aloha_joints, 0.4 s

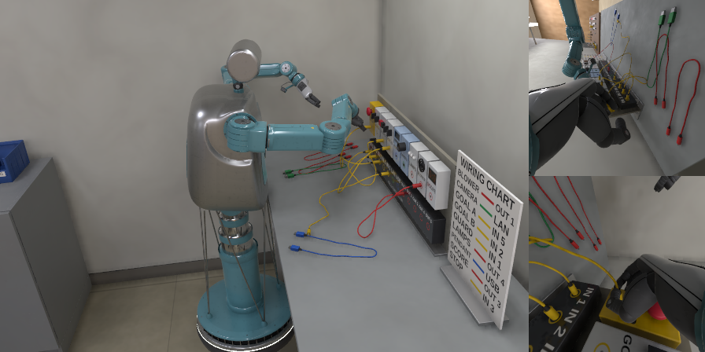R joints 89 4 -81 81 52 -49 -22, 589 131 177, 67 1 -74, -2 100 0, 0, tips 19 38 104, 19 52 106, 7 44 67. L joints 84 99 -70 124 121 -45 -89, 437 345 231, 67 1 -74, 0 100 0, 11, tips 18 -28 106, 17 -66 108, 7 -43 74. Torso joints 274. Base. Camera 78 -1735 921, 3 90 -44, 99 -8 -9
[1.467, 1.732, -1.219, 2.168, 2.108, -0.785, -1.554, 0.12, 0.018, -0.028, 0.106, 0.017, -0.066, 0.108, 0.007, -0.043, 0.074, 1.562, 0.078, -1.419, 1.407, 0.912, -0.853, -0.378, 0.00, 0.019, 0.038, 0.104, 0.019, 0.052, 0.106, 0.007, 0.044, 0.067, 0.274, 0.000, 0.000, 0.000]

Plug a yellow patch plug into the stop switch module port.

[1.465, 1.722, -1.220, 2.159, 2.104, -0.786, -1.552, 0.12, 0.018, -0.028, 0.106, 0.017, -0.065, 0.108, 0.007, -0.043, 0.074, 1.567, 0.067, -1.415, 1.342, 0.943, -0.828, -0.429, 0.00, 0.020, 0.052, 0.097, 0.022, 0.039, 0.098, 0.007, 0.044, 0.063, 0.274, 0.000, 0.000, 0.000]
